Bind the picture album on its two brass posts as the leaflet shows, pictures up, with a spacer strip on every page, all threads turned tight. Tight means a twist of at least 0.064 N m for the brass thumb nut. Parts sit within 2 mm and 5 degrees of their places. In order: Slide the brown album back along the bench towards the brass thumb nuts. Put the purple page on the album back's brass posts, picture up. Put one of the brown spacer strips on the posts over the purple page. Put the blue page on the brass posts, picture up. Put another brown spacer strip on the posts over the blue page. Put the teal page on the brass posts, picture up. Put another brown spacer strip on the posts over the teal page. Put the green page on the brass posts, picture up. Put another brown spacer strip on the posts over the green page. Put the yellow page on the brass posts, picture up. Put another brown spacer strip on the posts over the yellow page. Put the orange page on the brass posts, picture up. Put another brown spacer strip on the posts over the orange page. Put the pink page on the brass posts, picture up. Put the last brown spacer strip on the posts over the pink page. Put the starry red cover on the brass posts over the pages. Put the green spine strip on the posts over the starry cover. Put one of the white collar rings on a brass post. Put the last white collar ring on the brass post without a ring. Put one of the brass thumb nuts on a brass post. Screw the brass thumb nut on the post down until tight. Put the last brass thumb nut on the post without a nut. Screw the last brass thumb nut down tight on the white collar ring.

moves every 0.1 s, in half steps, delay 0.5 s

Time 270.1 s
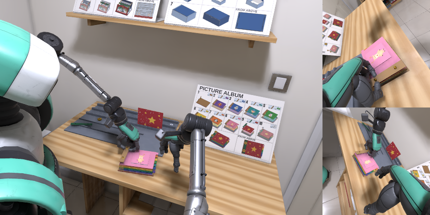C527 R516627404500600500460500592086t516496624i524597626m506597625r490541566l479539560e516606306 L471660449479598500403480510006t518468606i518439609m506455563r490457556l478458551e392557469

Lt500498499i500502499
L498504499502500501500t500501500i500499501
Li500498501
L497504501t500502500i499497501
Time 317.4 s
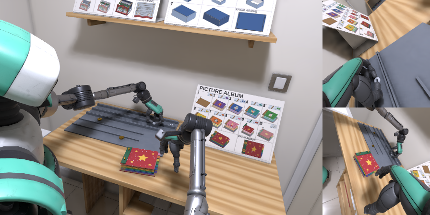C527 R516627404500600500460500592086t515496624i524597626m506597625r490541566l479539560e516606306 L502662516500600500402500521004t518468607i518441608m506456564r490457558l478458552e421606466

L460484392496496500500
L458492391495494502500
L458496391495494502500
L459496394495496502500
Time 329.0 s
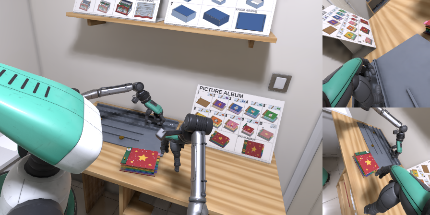C527 R516627404500600500461500592086t515496624i524597626m506597625r490541566l479539560e520624314 L501658507500600500402500520016t517475606i517431608m506457574r490460566l479461560e404616477

hold
L514498508
L532492520
L556490539
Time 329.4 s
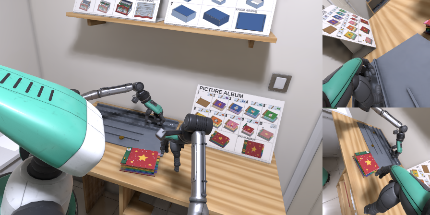C527 R516627404500600500460500592086t515496624i524597626m506597625r490541566l479539560e521625314 L501658508500600500402500520016t517475606i517431608m506457574r490460566l479461560e405617477

L574496551500498500500
L584514554
L582530551
L562532537
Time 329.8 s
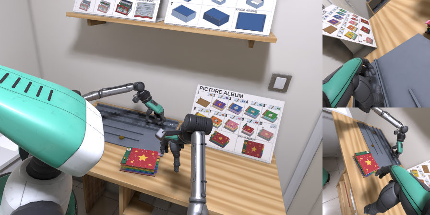C527 R516627404500600500461500592086t515496624i524597626m506597625r490541566l479539560e521625314 L503658509500600500402500521016t517475606i517431608m506457574r490460566l479461560e406619478

L539522524
L517510514
hold
hold
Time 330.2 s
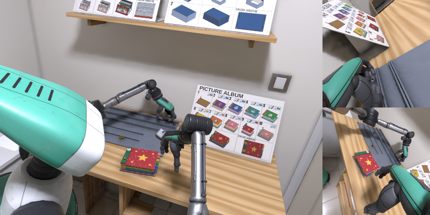C527 R516627404500600500461500592086t516496624i524597626m506597625r490541566l479539560e521625315 L519659520500600498402501519016t517475606i517431608m506457574r490460566l479461560e430628477

hold
R500500500
hold
L500504500
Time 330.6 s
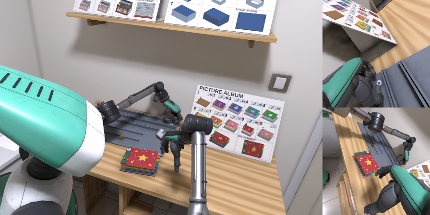C527 R516627404500600500461500592086t516496624i524597626m506597625r490541566l479539560e521625314 L526663524500600499402501519016t517475606i517431608m506457574r490460566l479461560e448625472

L501512503500502500500
L500522504
L499528506502502501500
L500526504
L501516503
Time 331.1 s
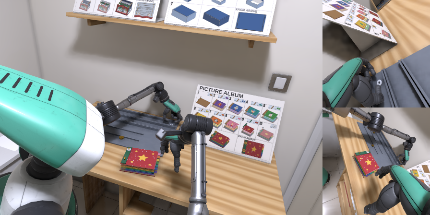C527 R516627404500600500461500592086t515496624i524597626m506597625r490541566l479539560e521625314 L526663525500600500402500519016t517475606i517431608m506457574r490460566l479461560e447626472

L500508500
Li499499500
hold
hold
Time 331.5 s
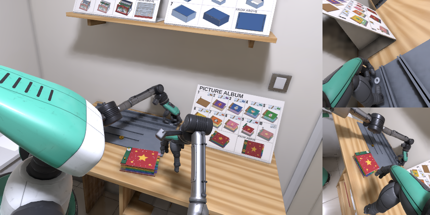C527 R516627404500600500461500592086t516496624i524597626m506597625r490541566l479539560e521625315 L526668526500600500402500520016t517475606i517431608m506457574r490460566l479461560e449626471

Lt500495500i500504501
L499502502
hold
Li501504501
Lt500499500i500504501
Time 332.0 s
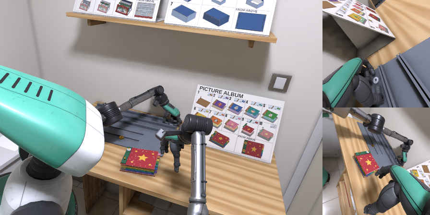C527 R516627404500600500460500592086t516496624i524597626m506597625r490541566l479539560e520625315 L526669526500600500402500521016t517475606i517431607m506457574r490460566l479461560e450626471

Lt500498500i500504501
Lt500497500i500505500
Lt501497500i501505500
Lt501499500i500501500
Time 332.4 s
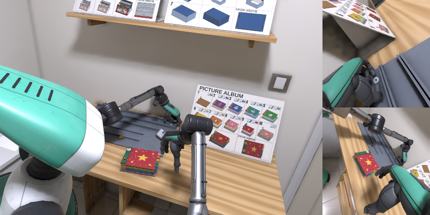C527 R516627404500600500461500592086t515496624i524597626m506597625r490541566l479539560e521625314 L527669526500600500402500520010t517471606i518435607m506457574r490460566l479461560e451626471

L497502501t501498498i501503498m500500499r500500499l500500499
L497498501m500500497r500499498l500499498
L498490499t500496498i501504498r500500497
L500480500i501505498m500500497r500500497l501500498
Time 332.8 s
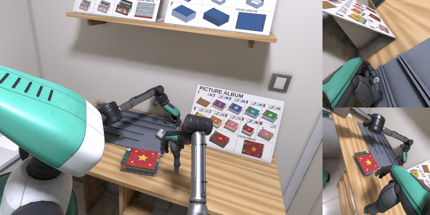C527 R516627404500600500461500592086t515496624i524597626m506597625r490541566l479539560e521625314 L527669526500600500402500520005t517468607i518440608m506457574r490460566l479461560e451626471

L500474500m500500497r500500497l500500498
L498472499t500495498i501506498m500500497l500500498
L498476499t500494497i501507497m500500497r500499498l500499498
L500486500
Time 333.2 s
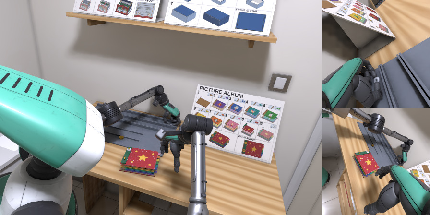C527 R516627404500600500461500592086t516496624i524597626m506597625r490541566l479539560e521625315 L526669526500600500402500520004t518467606i519440607m506457572r490459564l478460558e450626471

Lt500492497i501508496m500499498r499499498l500499498
hold
Lt500491496i501510495m500499498r500499498l500499498
L499498497
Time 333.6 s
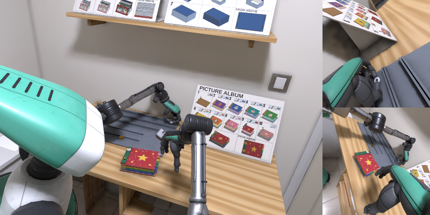C527 R516627404500600500460500592086t515496624i524597626m506597625r490541566l479539560e520625315 L526664526500600501402500520004t518467606i519440608m506457568r490460561l478460556e451624471

L492490491t501490495m500500498r500499498l500500498
L481480480
L467468465e414522530
L457458450
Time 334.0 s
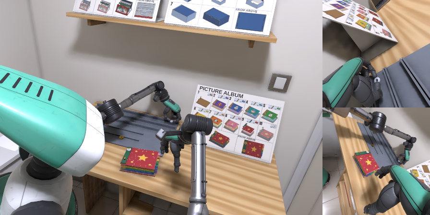C527 R516627404500600500461500592086t516496624i524597626m506597625r490541566l479539560e520625315 L526663526500600500402500520004t518467607i519441608m506456566r490458559l478459553e451623471

L445458434498498499500
L437460425
L431468419498500499500
L430476417
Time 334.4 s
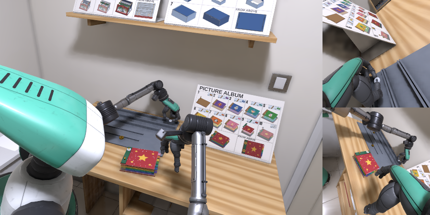C527 R517627404500600500461500592086t516496624i524597626m506597625r490541566l479539560e521625315 L524660523500600501402500521004t518468607i518441608m506455564r490457557l478459551e445626473

L431480415
L429480414
L429480414e405416457
L429482414
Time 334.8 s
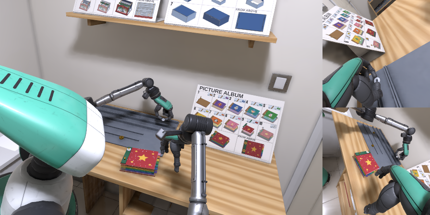C527 R516627404500600500460500592086t515496624i524597626m506597625r490541566l479539560e521625315 L512652509500600502402500520004t518468607i518441608m506456564r490457557l478459551e421626478

L432482418
L437484425498500499500
L452486443
L468490463498500499500
